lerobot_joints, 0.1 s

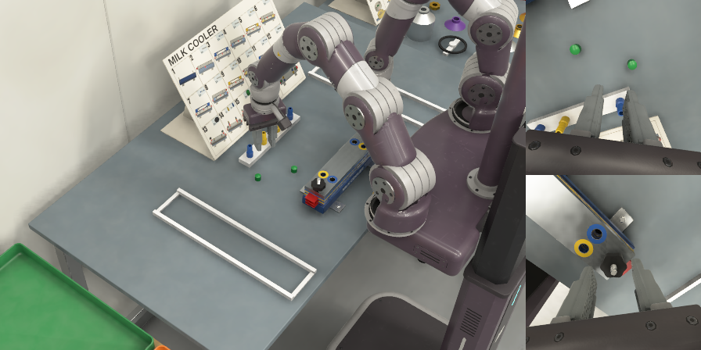R joints -17 6 32 127 0 15 141, 299 -118 107, 0 0 -100, 82 -58 0, 45. L joints -13 39 9 96 0 36 -18, 477 93 100, -1 1 -100, 53 85 0, 27. Torso joints 749. Base. Camera -336 1187 1445, 41 -55 -73, -80 -60 0
{"right_j1.pos": -16.6, "right_j2.pos": 6.2, "right_j3.pos": 32.0, "right_j4.pos": 126.6, "right_j5.pos": 0.5, "right_j6.pos": 14.9, "right_j7.pos": 141.4, "right_grip.pos": 48, "left_j1.pos": -13.1, "left_j2.pos": 39.4, "left_j3.pos": 9.1, "left_j4.pos": 96.1, "left_j5.pos": -0.4, "left_j6.pos": 35.8, "left_j7.pos": -18.3, "left_grip.pos": 29, "t1.pos": 748.9, "forward.pos": 0.0, "left.pos": 0.0, "turn_left.pos": 0.0}

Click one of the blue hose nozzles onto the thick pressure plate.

{"right_j1.pos": -16.6, "right_j2.pos": 6.2, "right_j3.pos": 32.0, "right_j4.pos": 126.6, "right_j5.pos": 0.6, "right_j6.pos": 14.9, "right_j7.pos": 141.3, "right_grip.pos": 48, "left_j1.pos": -12.6, "left_j2.pos": 45.4, "left_j3.pos": 7.5, "left_j4.pos": 88.3, "left_j5.pos": -0.4, "left_j6.pos": 38.6, "left_j7.pos": 0.1, "left_grip.pos": 29, "t1.pos": 748.9, "forward.pos": 0.0, "left.pos": 0.0, "turn_left.pos": 0.0}
